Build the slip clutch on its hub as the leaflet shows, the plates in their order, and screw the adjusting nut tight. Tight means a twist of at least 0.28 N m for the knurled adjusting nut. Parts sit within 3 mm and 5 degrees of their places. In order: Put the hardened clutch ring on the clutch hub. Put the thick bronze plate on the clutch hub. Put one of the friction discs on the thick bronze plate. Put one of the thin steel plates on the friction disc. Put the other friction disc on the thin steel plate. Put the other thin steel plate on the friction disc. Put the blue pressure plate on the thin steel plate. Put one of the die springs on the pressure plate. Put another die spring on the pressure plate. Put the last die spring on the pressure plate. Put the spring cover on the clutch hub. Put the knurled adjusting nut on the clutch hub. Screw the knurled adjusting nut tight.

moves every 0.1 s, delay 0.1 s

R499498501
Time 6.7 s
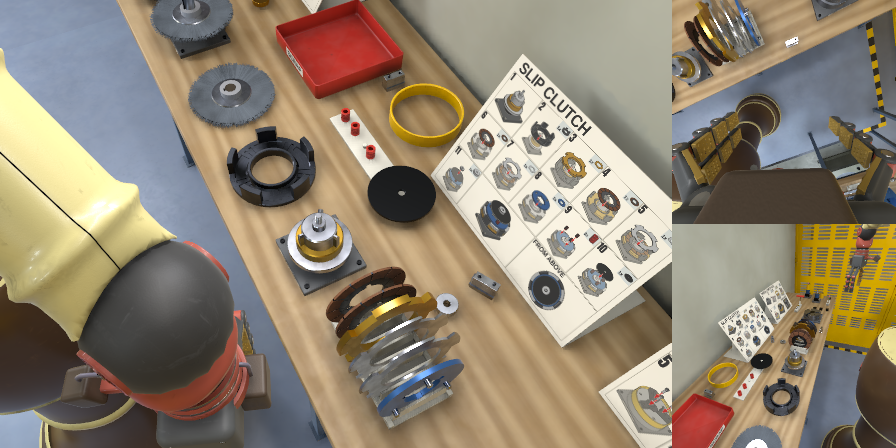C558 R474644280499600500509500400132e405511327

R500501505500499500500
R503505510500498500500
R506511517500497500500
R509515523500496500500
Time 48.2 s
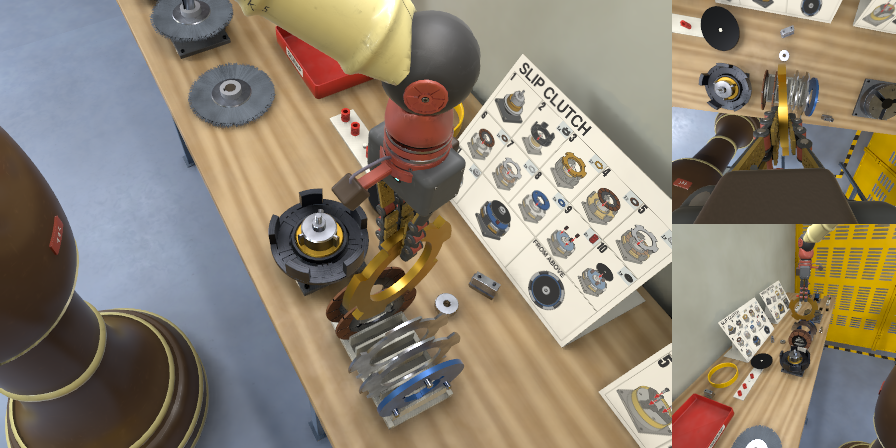C558 R519652338501600498564498423011e422536354

R494491504499487499500
R494491504499487499500
R493493505499488500500
R493494505499488499500
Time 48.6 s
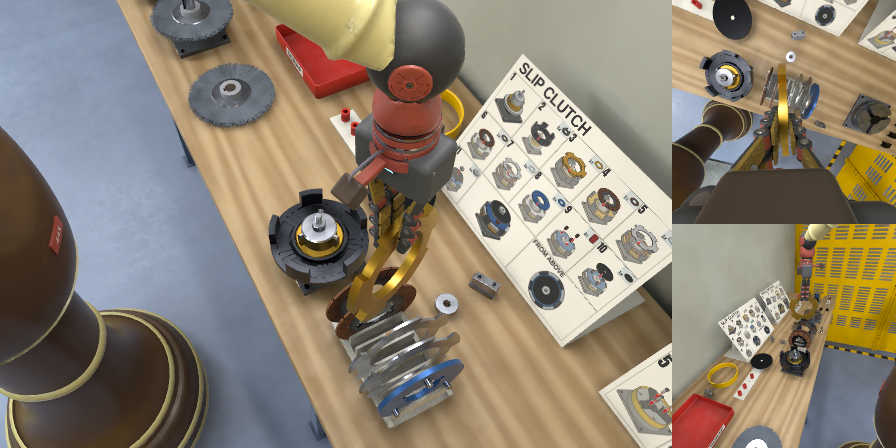C558 R517651339503600497576496435011e420534355

R494493505498488497500
R493495505498489496500
R492495506498489495500
R492496506498489494500
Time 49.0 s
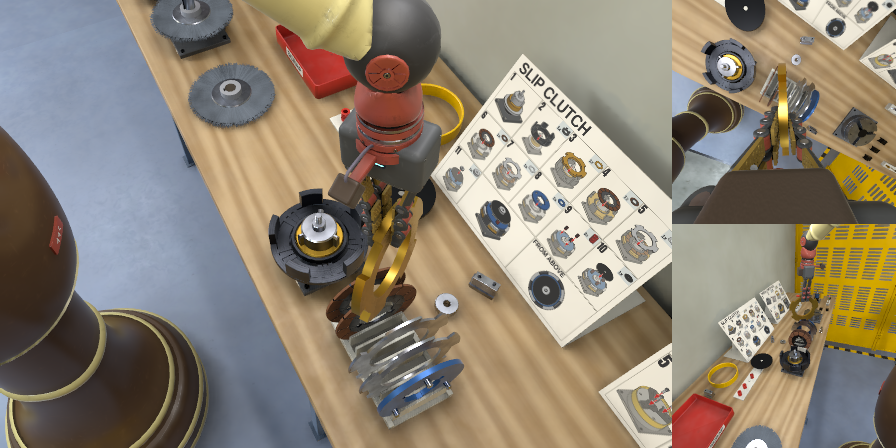C558 R515651341507600496586492449011e416531357

R492496506498489494500
R492496506498489494500
R491497507498490494500
R490497507498490494500
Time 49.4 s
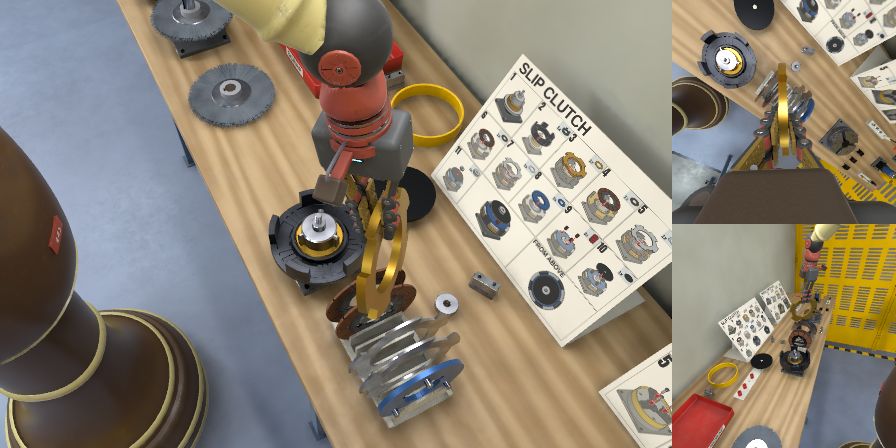C558 R512652344517598495592482465011e410527358

R489498508497489495500
R489498507497489494500
R489499507498490494500
R489499506498493491500
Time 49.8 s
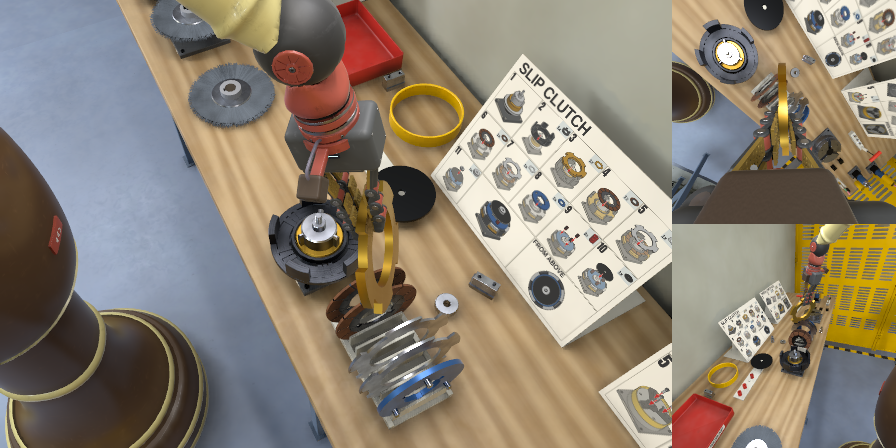C558 R508654347528596495594472483011e403523360

R488500505498497489500
R488502506499499488500
R488504506499499488500
R490504505499499489500
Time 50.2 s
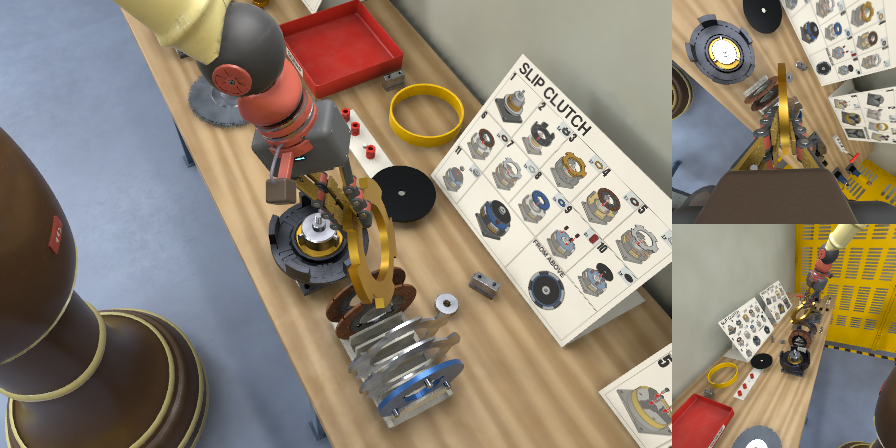C558 R504656350543590494589457488011e396521361

R490502504499499491500
R493499503499500493500
R494498502500500495500
R496497500500500497500
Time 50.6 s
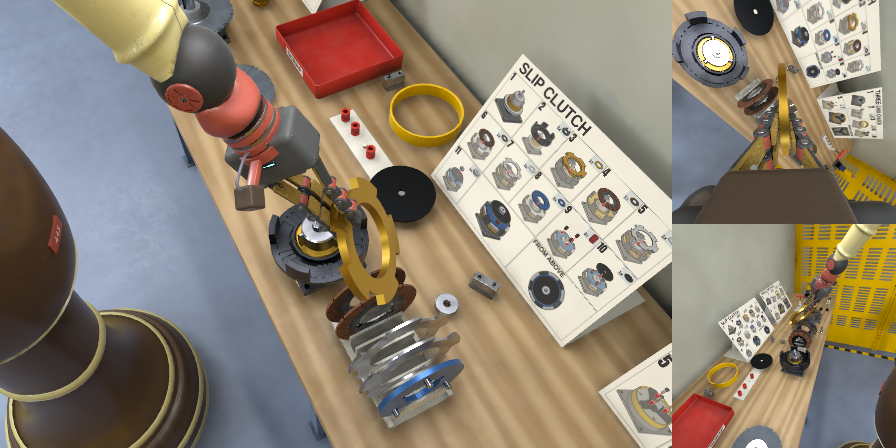C558 R500659352553584493584446490011e394521362

hold
hold
hold
hold
R498495499500500497500
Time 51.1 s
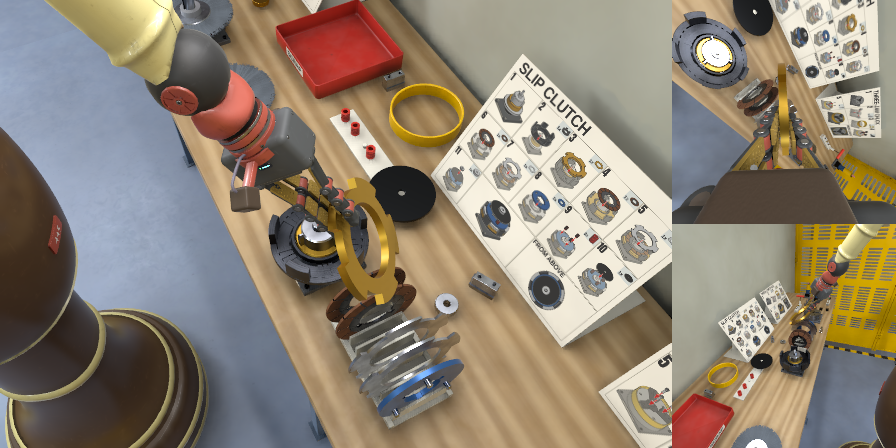C558 R500659352554584493583446490012e394521362

R498495500
R496497501500499496500
R494498502499499494500
R491501502499499491500
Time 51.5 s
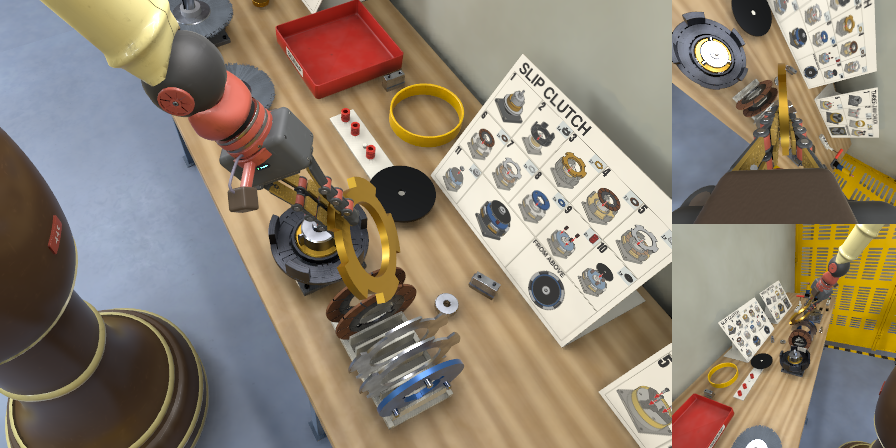C558 R500659352556583494582444490011e394521362

R489502503499499490500e497510501
R487505505499499489500
R488507507499499488500
R489508508499499487500
